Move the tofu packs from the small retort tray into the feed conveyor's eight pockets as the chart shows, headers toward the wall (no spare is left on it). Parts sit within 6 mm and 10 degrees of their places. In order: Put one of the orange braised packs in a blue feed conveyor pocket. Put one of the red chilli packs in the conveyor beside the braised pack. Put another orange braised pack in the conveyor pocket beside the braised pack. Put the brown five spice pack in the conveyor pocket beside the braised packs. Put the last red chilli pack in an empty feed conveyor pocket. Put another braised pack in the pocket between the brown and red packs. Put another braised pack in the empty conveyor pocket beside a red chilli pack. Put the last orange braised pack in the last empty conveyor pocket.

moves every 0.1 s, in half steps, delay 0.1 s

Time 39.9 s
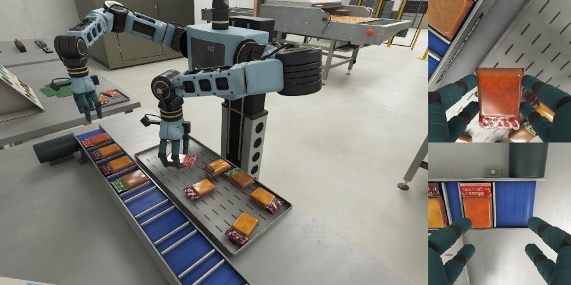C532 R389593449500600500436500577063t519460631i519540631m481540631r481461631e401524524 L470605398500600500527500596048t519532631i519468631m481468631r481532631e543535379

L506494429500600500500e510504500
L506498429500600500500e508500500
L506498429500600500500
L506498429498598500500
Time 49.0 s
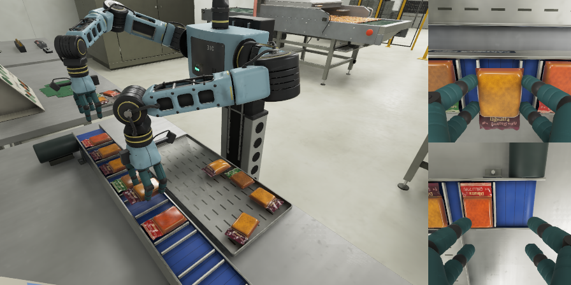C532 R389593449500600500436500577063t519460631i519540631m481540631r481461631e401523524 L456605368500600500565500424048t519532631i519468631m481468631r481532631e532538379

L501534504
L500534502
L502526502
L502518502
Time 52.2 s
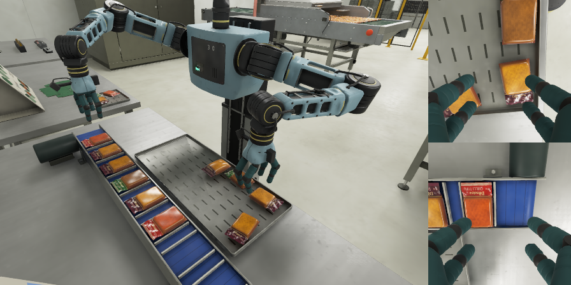C532 R389593449500600500436500577063t519460631i519540631m481540631r481461631e401523524 L527613382499600500584501555058t519537631i519463631m481463631r481537631e599561416

L528526509e512508528
L513516506
hold
hold
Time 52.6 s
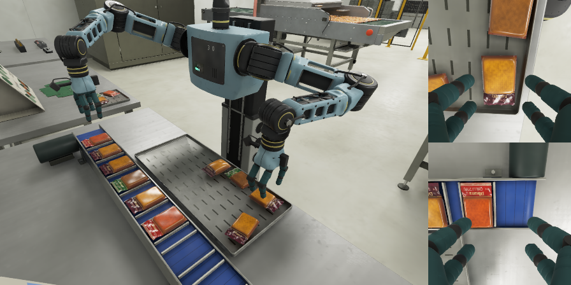C532 R389593449500600500436500577063t519460631i519540631m481540631r481461631e401524524 L536619384500600501572499569058t519537631i519463631m481463631r481537631e601562423

hold
L495516505
L491532506500498500500
L491542506
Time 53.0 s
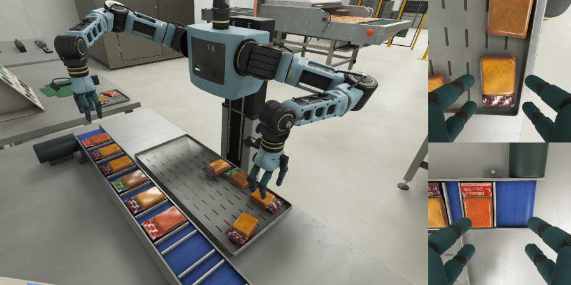C532 R389593449500600500436500577063t519460631i519540631m481540631r481461631e401524524 L536619384501600501572499569058t519537631i519463631m481463631r481537631e601562423

L495542505
L497534505
L498522502e500506498
L496510499e499506496
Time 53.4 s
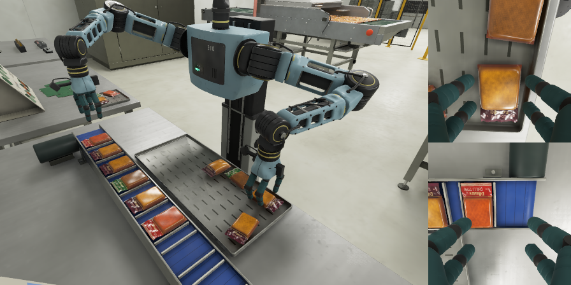C532 R389593449500600500436500577063t519460631i519540631m481540631r481461631e401524524 L535627385501600501571499570058t519537631i519463631m481463631r481537631e601561421

L495504497
L495502497
L495502497
L498504498
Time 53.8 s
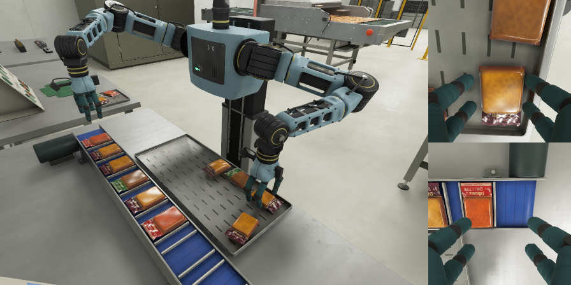C532 R389593449500600500436500577063t519460631i519540631m481540631r481461631e401523524 L534628384501600501572499570058t519537631i519463631m481463631r481537631e600562420

L498506500
hold
hold
L500500502
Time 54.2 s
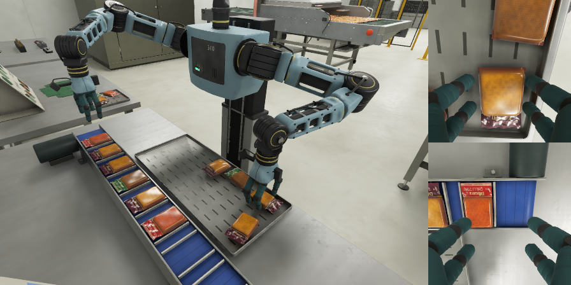C532 R389593449500600500436500577063t519460631i519540631m481540631r481461631e401524524 L534629383501600501572499570058t519537631i519463631m481463631r481537631e600561419

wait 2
Lt500495500i500505500m500505500r500495500
L500500502
L500502502t500495500i500505500m500505500r500495500
Lt500499500i500501500m500501500r500499500
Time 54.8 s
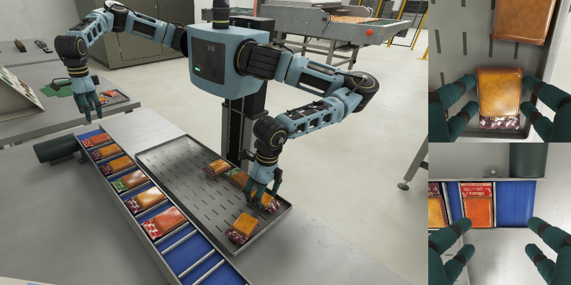C532 R389593449500600500436500577063t519460631i519540631m481540631r481461631e401524524 L534630383501600501572499570051t519533631i519466631m481466631r481534631e600561419

Lt500496500i500507499m500507499r500493499
L501496504t500492499i500514498m500513498r500486498
L501476504t500489498i500518496m500517496r500482496
L498450500498504500500
L485420485498524500500e495498485
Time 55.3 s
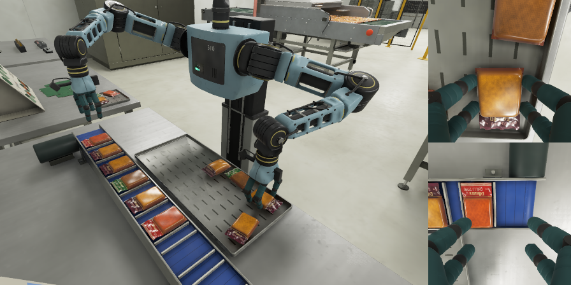C532 R389593449500600500436500577063t519460631i519540631m481540631r481461631e401524524 L534630383501600501572499570048t519532631i519468631m481468631r481532631e600561419

L469404467500546500500e480492453
L447412439500568500500e461482416
L431430418500582500500e442468393
L418446404500590502500e427458386
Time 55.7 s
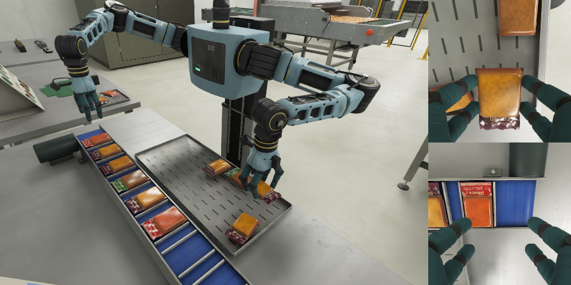C532 R389593449500600500436500577063t519460631i519540631m481540631r481461631e401524524 L529615379500600500585500553048t519532631i519468631m481468631r481532631e597560413

L415452401500590502500
L415456401498590502500
L413460401498590500500
L411470401498590502500
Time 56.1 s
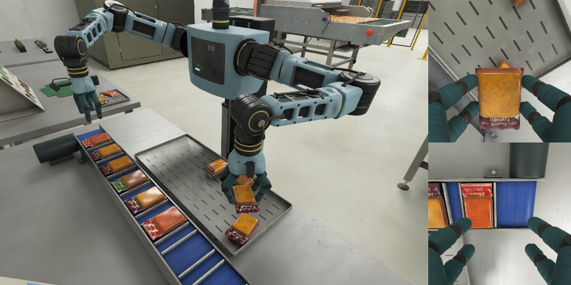C532 R389593449500600500436500577063t519460631i519540631m481540631r481461631e401523524 L515607362500600501600500503048t519532631i519468631m481468631r481532631e584552395

L411482399498590502500
L416492403498586502500
L421496408496580503500
L434500423496566503500
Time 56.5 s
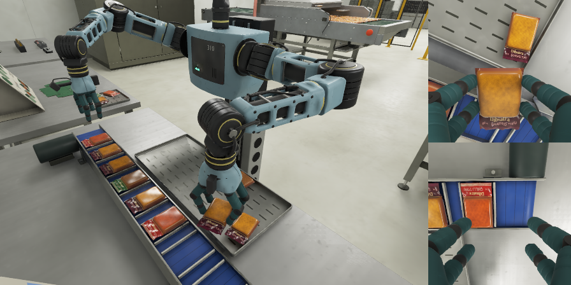C532 R389593449500600500436500577063t519460631i519540631m481540631r481461631e401523524 L499603345500600502588501452048t519532631i519468631m481468631r481532631e565543384

L445504439496552503500e414486478
L463508458496534501500e436494486
L476510472e456498492
L489508486496506501500e475502495
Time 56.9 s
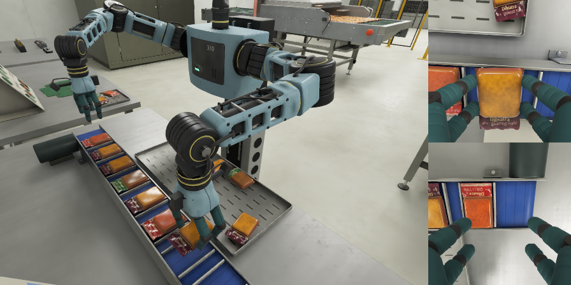C532 R389593449500600500436500577063t519460631i519540631m481540631r481461631e401523524 L489604333500600502566502425048t519532631i519468631m481468631r481532631e549541379

Le487498498
hold
hold
hold
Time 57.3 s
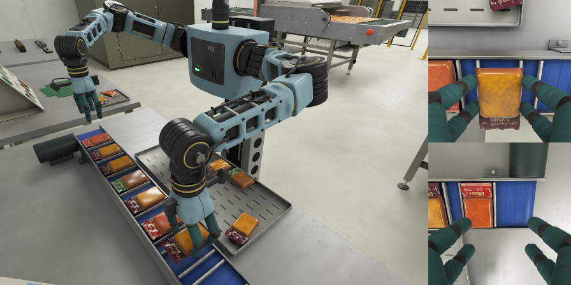C532 R389593449500600500436500577063t519460631i519540631m481540631r481461631e401523524 L487605331500600501564501423048t519532631i519468631m481468631r481532631e547540379

L501510504
L501524504500502500500
L501534504
L500532502
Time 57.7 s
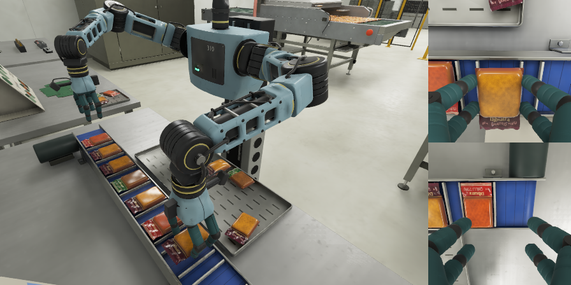C532 R389593449500600500436500577063t519460631i519540631m481540631r481461631e401523524 L487607331500600500564501423048t519532631i519468631m481468631r481532631e547541379

L501524504
L501516504
hold
L501502504
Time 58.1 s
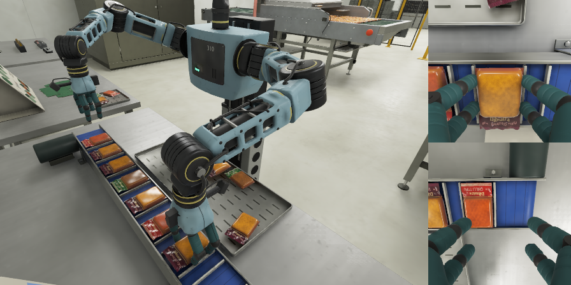C532 R389593449500600500436500577063t519460631i519540631m481540631r481461631e401523524 L487612331500600501564501423048t519532631i519468631m481468631r481532631e546543379

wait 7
L501498504t500495499i500508499m500508499r500492499
Lt500501500i500501500m500501500r500501500
Lt500502500i500498500m500498500r500502500
L501494504t500504500i500496500m500496500r500504500
L501484504i500496500m500496500
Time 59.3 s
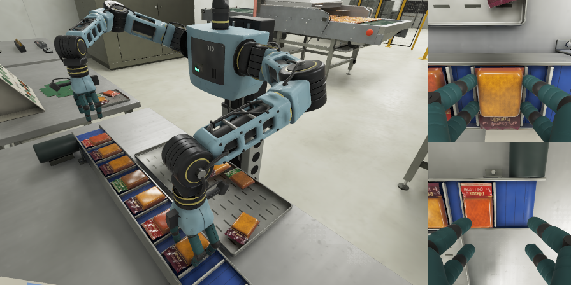C532 R389593449500600500436500577063t519460631i519540631m481540631r481461631e401523524 L487613331499600501564501423051t519534631i519467631m481467631r481534631e546543379

L501472506
L513454516500498500500
L528440529500496500500t500501500
L560450557500490498500m500499500
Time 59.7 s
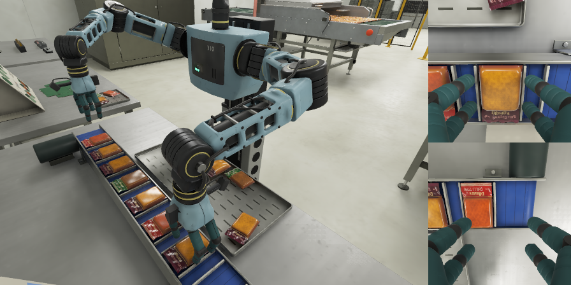C532 R389593449500600500436500577063t519460631i519540631m481540631r481461631e401523524 L487609332499600500564501423057t519536631i519463631m481464631r481537631e548542379

L588470583500484498500
L607492599500480498500
L610508605500478500500
L601534596502478500500
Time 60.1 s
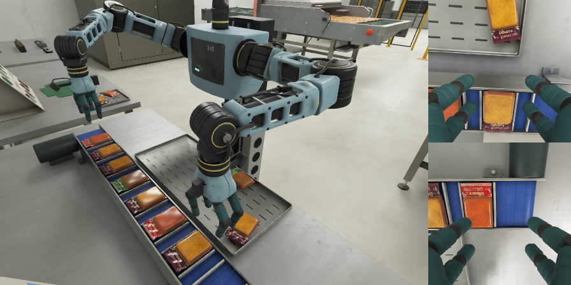C532 R389593449500600500436500577063t519460631i519540631m481540631r481461631e401523524 L498603341500600499568500427058t519537631i519463631m481463631r481537631e566544384

L586558583504480499500
L563570561504484497500
L543568544502486498500
L526554528e518516521
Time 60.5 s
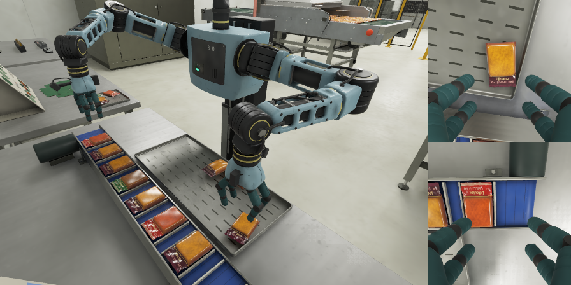C532 R389593449500600500436500577063t519460631i519540631m481540631r481461631e401524524 L516611357499600499578500437058t519537631i519463631m481463631r481537631e583551395

L516538517
L508518509
hold
L501500504
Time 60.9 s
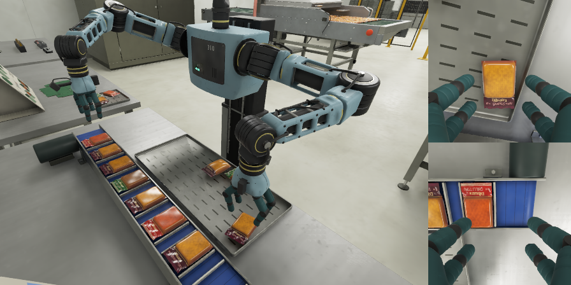C532 R389593449500600500436500577063t519460631i519540631m481540631r481461631e401523524 L520618360500600500580500440058t519537631i519463631m481463631r481537631e586554397

hold
hold
L498514502500498500500
L496530501
L496542501500496500500
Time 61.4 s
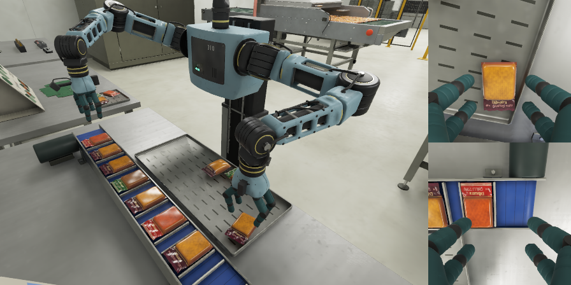C532 R389593449500600500436500577063t519460631i519540631m481540631r481461631e401523524 L520620360500600500580500440058t519537631i519463631m481463631r481537631e586554397

L496542501
L498534502
L498522502
L497510507
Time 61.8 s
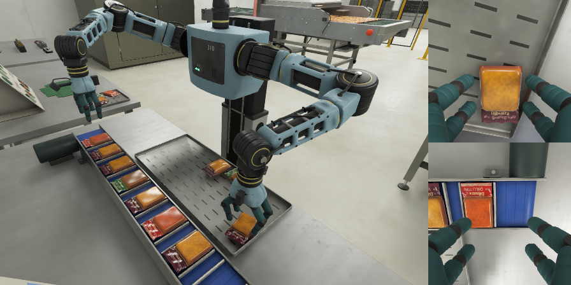C532 R389593449500600500436500577063t519460631i519540631m481540631r481461631e401523524 L519627360500600500581500441058t519537631i519463631m481463631r481537631e584553396

L494504509
L490500510
L491500508
L495504505
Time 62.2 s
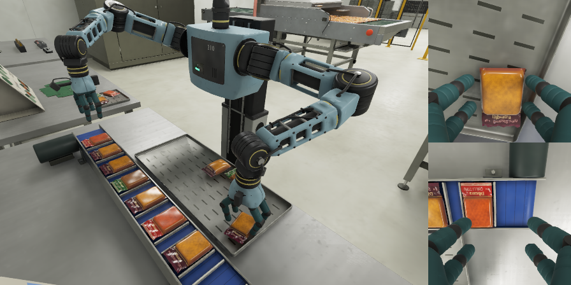C532 R389593449500600500436500577063t519460631i519540631m481540631r481461631e401523524 L518628361500600500581500442058t519537631i519463631m481463631r481537631e583552395

L499508504
hold
hold
hold
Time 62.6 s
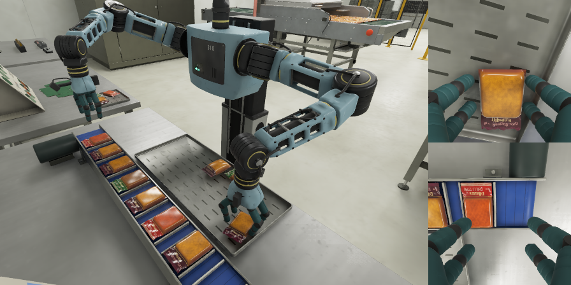C532 R389593449500600500436500577063t519460631i519540631m481540631r481461631e401523524 L517630361500600500581500441058t519537631i519463631m481463631r481537631e583552394

hold
Lt500495500i500505500m500505500r500495500
L498500502
Lt500495500i500505500m500505500r500495500
L500502502t500499500i500501500m500501500r500499500
L500500502t500496500i500507499m500507499r500493499
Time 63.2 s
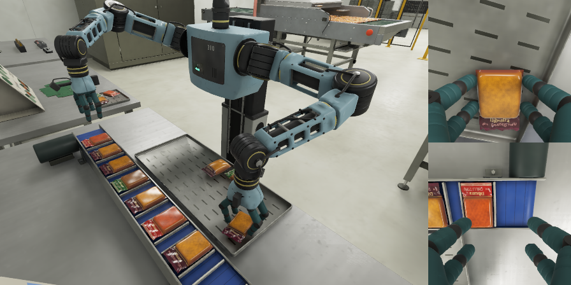C532 R389593449500600500436500577063t519460631i519540631m481540631r481461631e401523524 L517630361500600500581500441051t519533631i519466631m481467631r481534631e583552394

L500496502t500492499i500513498m500513498r500487498
L500476502t500489498i500518496m500518496r500482496
L500448500500502500500
L495410487500506500500
L489384467500510500500
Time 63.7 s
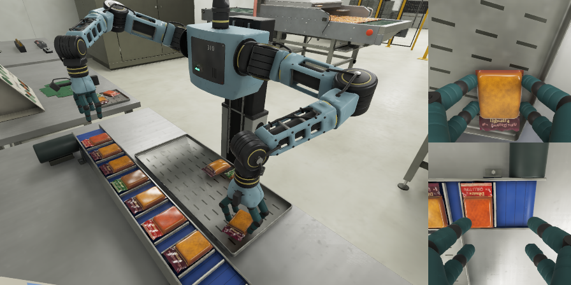C532 R389593449500600500436500577063t519460631i519540631m481540631r481461631e401523524 L517627361500600500581500441048t519532631i519468631m481468631r481532631e583552395

L481378432500516500500
L470392402500518500500
L463426375500520500500
L458460359500520500500
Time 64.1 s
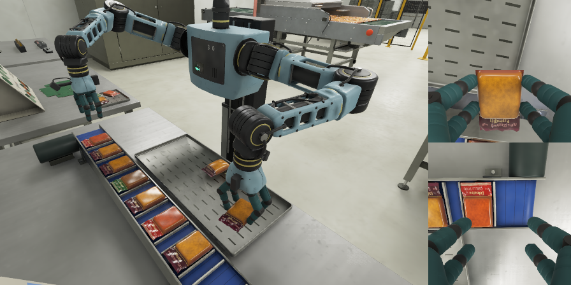C532 R389593449500600500436500577063t519460631i519540631m481540631r481461631e401523524 L515608351500600500576500435048t519532631i519468631m481468631r481532631e579549392

L458484359498520500500
L460494367496518501500
L466498389496514501500
L472504412496512501500
